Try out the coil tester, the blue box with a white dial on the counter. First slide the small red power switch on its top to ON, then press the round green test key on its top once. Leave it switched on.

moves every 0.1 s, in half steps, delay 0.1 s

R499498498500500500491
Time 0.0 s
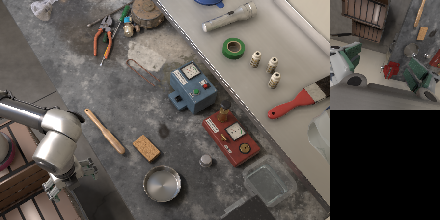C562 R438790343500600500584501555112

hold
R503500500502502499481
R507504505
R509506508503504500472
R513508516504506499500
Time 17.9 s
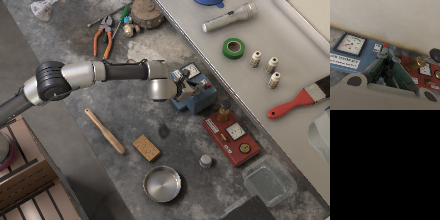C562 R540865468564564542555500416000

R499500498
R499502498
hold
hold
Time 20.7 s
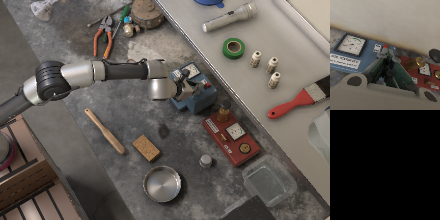C562 R539863468564564542555500416000

R492468493
R490466490
R488464489500500500528
R482464487
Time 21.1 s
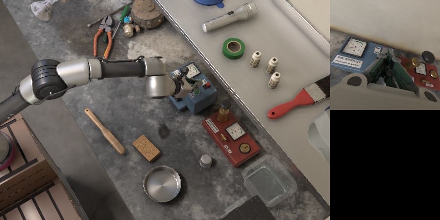C562 R537856467564564542555500416000

R475464482500500500540
R471462477500500500540
R466462474500500500540
R459464471500500500540
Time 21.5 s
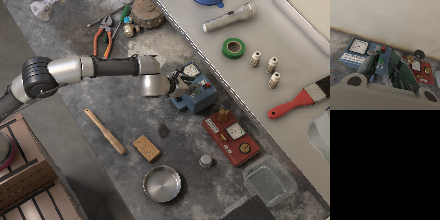C562 R531849463565564542555499416046

R455466469501500502540
R452468466500500503540
R449470462498500501530
R447474460
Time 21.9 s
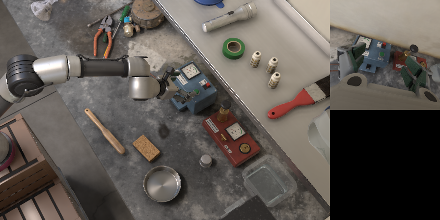C562 R522843457564564542554500416101

R449478462
R450482463
R453482464501500502500
R459484469
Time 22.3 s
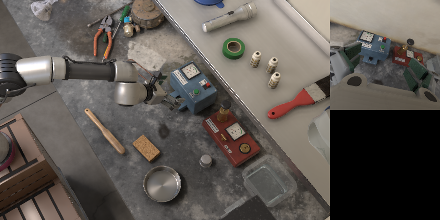C562 R510838448565564542554500416112

R467488475
R475490482
R484492487
R492496493
